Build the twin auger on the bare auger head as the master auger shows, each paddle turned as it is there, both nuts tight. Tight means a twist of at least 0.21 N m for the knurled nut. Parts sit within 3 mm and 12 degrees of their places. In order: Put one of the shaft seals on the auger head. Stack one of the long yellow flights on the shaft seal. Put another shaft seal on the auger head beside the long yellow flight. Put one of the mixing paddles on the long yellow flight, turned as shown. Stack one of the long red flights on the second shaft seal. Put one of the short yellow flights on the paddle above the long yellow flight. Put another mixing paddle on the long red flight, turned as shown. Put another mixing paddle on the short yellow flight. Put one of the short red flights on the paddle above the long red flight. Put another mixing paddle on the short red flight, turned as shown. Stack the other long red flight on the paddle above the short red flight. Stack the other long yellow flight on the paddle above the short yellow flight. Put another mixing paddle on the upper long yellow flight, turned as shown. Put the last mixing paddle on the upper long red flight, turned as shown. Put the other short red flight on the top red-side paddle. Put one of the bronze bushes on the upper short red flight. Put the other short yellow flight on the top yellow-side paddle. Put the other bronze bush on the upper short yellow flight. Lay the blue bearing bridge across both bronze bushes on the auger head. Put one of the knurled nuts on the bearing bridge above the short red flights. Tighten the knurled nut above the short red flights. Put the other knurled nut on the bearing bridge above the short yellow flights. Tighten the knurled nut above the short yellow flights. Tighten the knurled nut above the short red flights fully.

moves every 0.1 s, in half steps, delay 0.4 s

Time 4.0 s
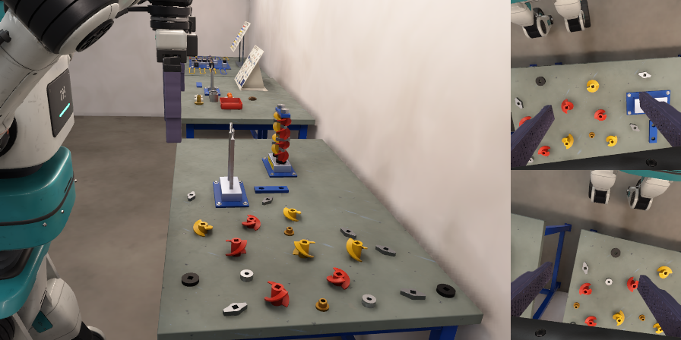C522 R465561434500600500480500598128e451506361 L454557519500600500480500598128e392502561

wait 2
L507504501500502497500
L518508502499504493500
L528512503500508489500
L540516503502510484500
L551518503500514480500
L561520505500518477500
L569520505502520470500
L578518505503524466500
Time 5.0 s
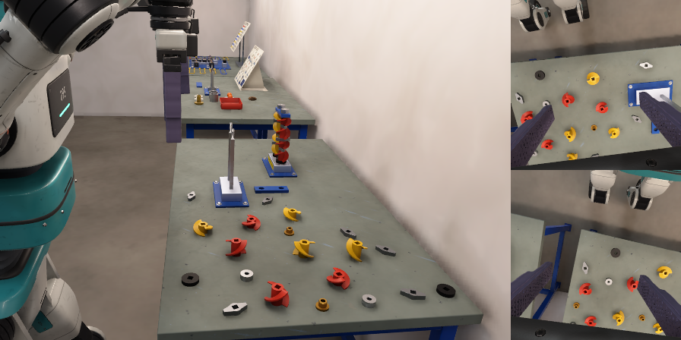C522 R465561434500600500480500598128e451506361 L458559520507600500484501599128e393503562

L583514502505528462500
L589510496506532458500
L591502492509538455500
L591492487512542449500
L585482478513546445500
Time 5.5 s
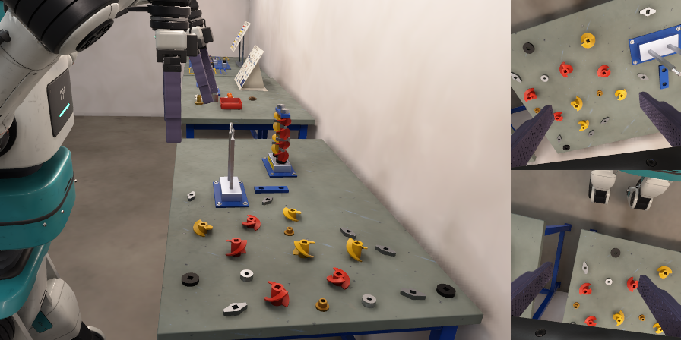C522 R465561434500600500480500598128e451506361 L475564521529596498502501600128e395509566

L577472470517548441500
L564464459522550439500
L546456447525554437500
L525450437526556432500e491554525
L502446428529558430500e488556525
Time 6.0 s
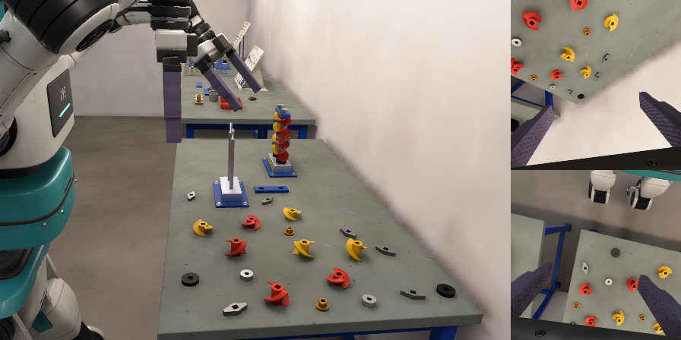C522 R465561434500600500480500598128e451506361 L502562517569572486539480590128e396518571

L477444422533558428500e484550521
L457436422535556424500e481544518
L451418433533552420500
L449406452535544418500
L447412463537540418500e493520507
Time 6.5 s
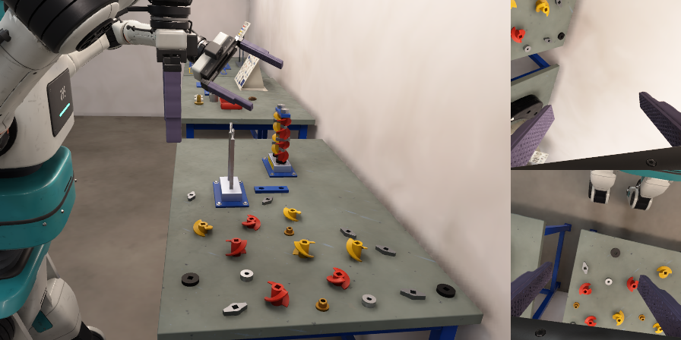C522 R465561434500600500480500598128e451506361 L509549500586528457549430552128e394530577

L438436468542540423500e496514504
L428472473547538428500e497516503
L425504481550536434500e493514504
L431532492553536440500e497512503
L436556504556534445500e499510501
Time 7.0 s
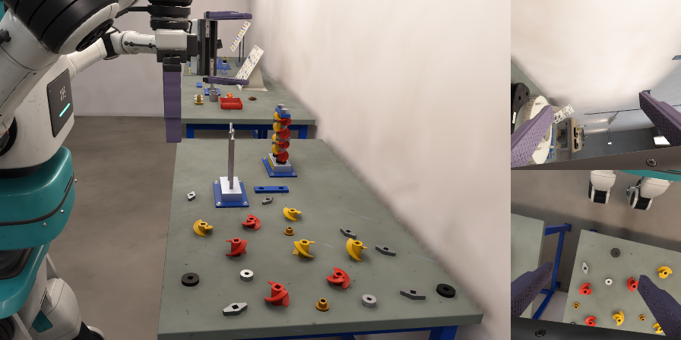C522 R465561434500600500480500598128e451506361 L495527485564491424494400507128e391538581

L446580517558532454500e497512503
L454590531560530461500e499508501
L461596544560530467500e500500500
L466594551561530471500e504498499
L471588556561528474500
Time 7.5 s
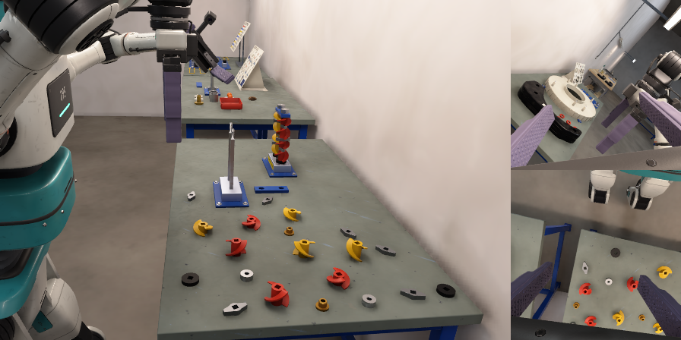C522 R465561434500600500480500598128e451506361 L476535483532507406436428473128e389542582

L477578562558526476500
L482568568555524482500
L488558573550522488500
L491548573545518492500e511498497
L494538571541514493500
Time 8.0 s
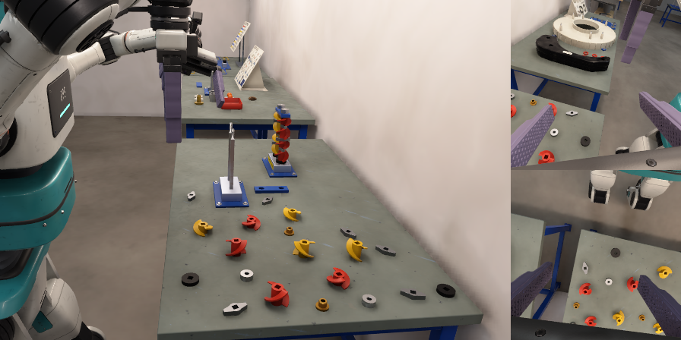C522 R465561434500600500480500598128e451506361 L466560497516552416411472465128e388543582

L495530564535512496500
L495520555528510497500
L497514545524506499500
L497510534518504499500
L498506521511504500500
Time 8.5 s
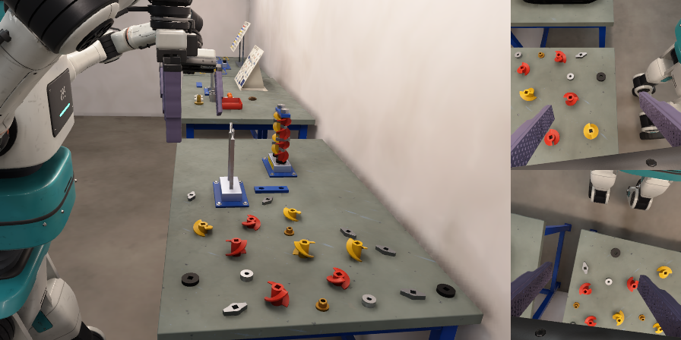C522 R465561434500600500480500598128e451506361 L463574517510582444403495475128e389541582

L499502510506502500500
L500500503
hold
hold
hold
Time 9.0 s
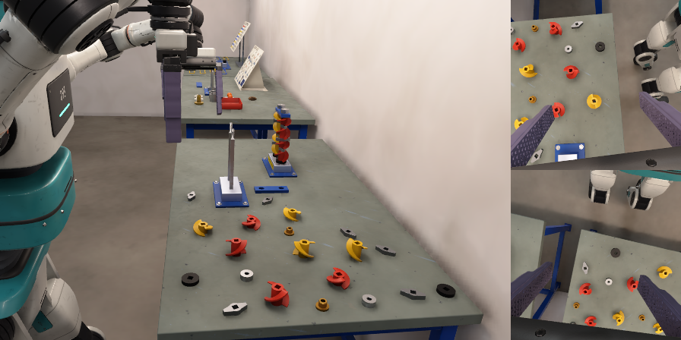C522 R465561434500600500480500598128e451506361 L462577527508590458402500480128e390540581

R501500501
R506502503500502497500
R514506506503502494500
R523508509504504490500
R531512509506504489500
R538514513507506485500
R547514516509506480500
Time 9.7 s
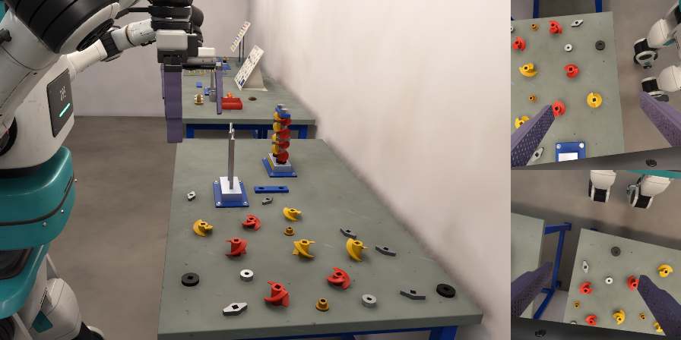C522 R465561434502600500480500598128e451506361 L462577527509591458402500480128e390540581

R552512519510506479500
R558512522513506476500
R565510526514504472500
R568504529516502470500
R569500533517500469500e500506492
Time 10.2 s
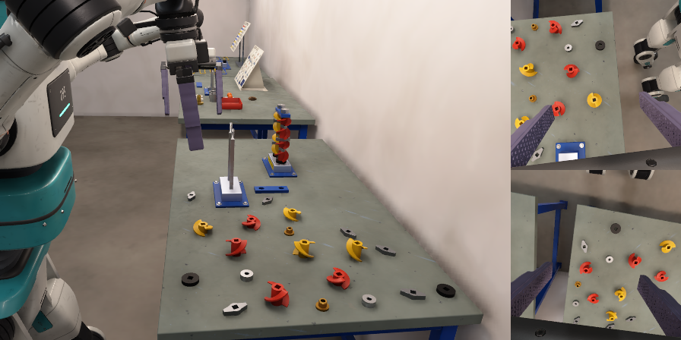C522 R476564438516598507485496599128e452507360 L462577527509591458402500480128e390540581

R569496536520498466500
R565490543521496465500
R559484549524492465500e503512489
R549474556526486463500e502512484
R535464564530480462500e502514484
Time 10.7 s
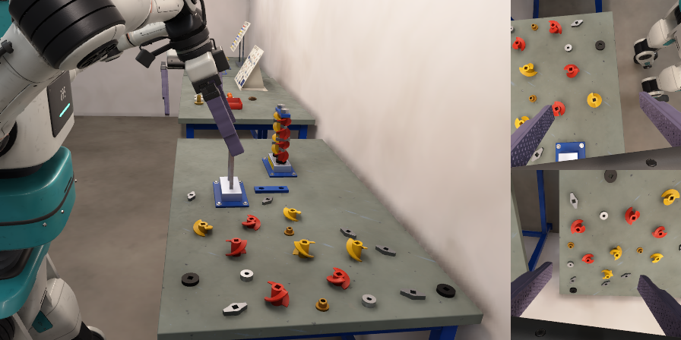C522 R494566446542589520484485598128e453510359 L462577527509591458402500480128e390540581

R516450574536474465500e500514480
R492436583540466469500e499516479
R465428585543460472500e497518477
R437426579541454476500e496518476
R412428570537448480500e496518476
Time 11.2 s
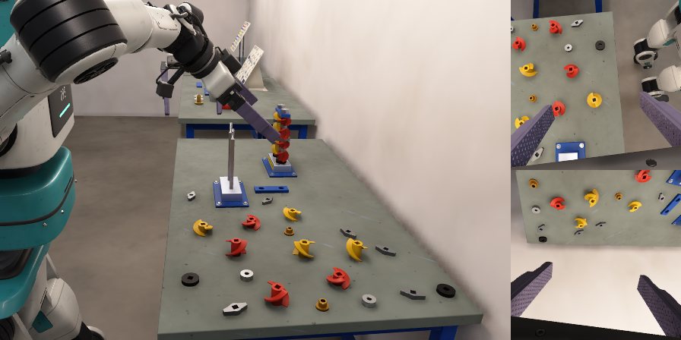C522 R507560460562565543468471590128e454513356 L462577527509591458402500480128e390540581

R386440558531442483500e496518476
R365456543526438486500e495520474
R351474523519436485500e495522474
R349490500509434480500
R360508480500436469500
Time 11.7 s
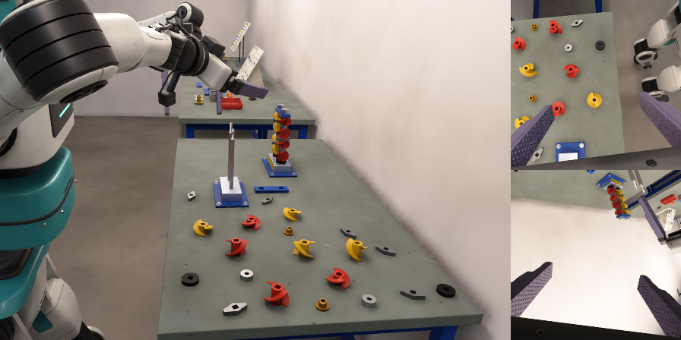C522 R492540483544524587426455550128e453517351 L462577527509591458402500480128e390540581

R389520464496442453500e493524476
R431532453495450438500e495528474
R472544446492458426500e492524474
R502552442491464422500e489520477
R525564439486470421500e489520477
